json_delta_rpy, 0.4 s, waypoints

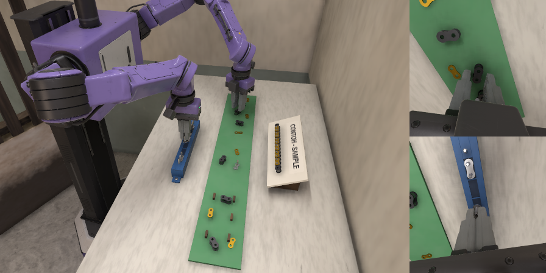R 394 -121 76, 0 0 -100, -100 -10 0, 4. L 512 142 42, 0 0 -100, -89 45 0, 22. Base. Camera 656 -802 643, -22 75 -62, 96 28 0

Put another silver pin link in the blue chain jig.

{"right": {"position": {"x": 0.1, "y": 0.1, "z": -21.7}, "grip": 0.00}, "left": {"position": {"x": -0.7, "y": -0.4, "z": -17.9}}}
